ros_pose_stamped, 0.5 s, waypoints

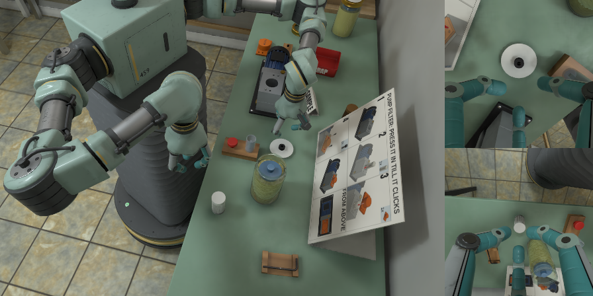R 394 -168 251, 0 0 -100, 0 100 0, 26, tips 0 -21 147, 18 10 147, -18 10 147. L 469 189 104, -1 0 -100, 0 -100 0, 43, tips 0 36 138, 23 -13 133, -23 -13 133. Base. Camera 726 -457 943, -35 45 -82, 77 64 2
right_pose: {position: {x: 0.3939, y: -0.1682, z: 0.2510}, orientation: {x: 0.001, y: 1.000, z: 0.000, w: 0.001}}
right_gripper: {position: 0.0257}
right_thumb: {thumb_x: 0.0000, thumb_y: -0.0210, thumb_z: 0.1469}
right_index: {index_x: 0.0179, index_y: 0.0104, index_z: 0.1468}
right_middle: {middle_x: -0.0182, middle_y: 0.0101, middle_z: 0.1470}
left_pose: {position: {x: 0.4687, y: 0.1894, z: 0.1040}, orientation: {x: -1.000, y: -0.001, z: 0.004, w: 0.001}}
left_gripper: {position: 0.0432}
left_thumb: {thumb_x: 0.0000, thumb_y: 0.0357, thumb_z: 0.1381}
left_index: {index_x: 0.0230, index_y: -0.0133, index_z: 0.1330}
left_middle: {middle_x: -0.0229, middle_y: -0.0134, middle_z: 0.1330}
base: {forward: 0.0000, left: 0.0000, turn_left: 0.000}

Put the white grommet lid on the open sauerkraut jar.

right_pose: {position: {x: 0.3940, y: -0.1685, z: 0.2509}, orientation: {x: 0.000, y: 1.000, z: -0.001, w: 0.000}}
right_gripper: {position: 0.0254}
right_index: {index_x: 0.0178, index_y: 0.0104, index_z: 0.1468}
right_middle: {middle_x: -0.0178, middle_y: 0.0100, middle_z: 0.1465}
left_pose: {position: {x: 0.4803, y: 0.1810, z: 0.0612}, orientation: {x: -1.000, y: 0.000, z: 0.000, w: 0.000}}
left_gripper: {position: 0.0315}
left_thumb: {thumb_x: 0.0000, thumb_y: 0.0324, thumb_z: 0.1353}
left_index: {index_x: 0.0190, index_y: -0.0113, index_z: 0.1309}
left_middle: {middle_x: -0.0189, middle_y: -0.0106, middle_z: 0.1309}
base: {forward: 0.0001, left: 0.0001, turn_left: 0.000}
